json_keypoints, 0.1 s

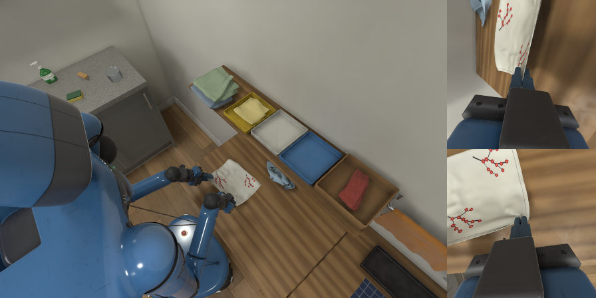R 394 -77 62, 42 0 -91, 1 -100 0, 2. L 392 110 63, 68 -25 -69, -71 -1 -70, 6. Base. Camera 205 -392 1138, 28 47 -84, 78 -62 -9
{"right": {"points": [343.5, -77.0, 170.3, 394.3, -65.8, 61.6, 394.4, -87.8, 61.6]}, "left": {"points": [310.9, 140.9, 146.0, 382.9, 110.4, 54.2, 401.4, 110.5, 72.3]}, "base": [0.0, 0.0, 0.000]}

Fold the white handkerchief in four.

{"right": {"points": [324.8, -77.5, 154.9, 373.9, -67.1, 45.4, 374.1, -87.1, 45.4]}, "left": {"points": [292.0, 141.1, 132.1, 364.0, 110.5, 40.4, 380.1, 110.6, 55.7]}, "base": [0.0, -0.1, 0.000]}
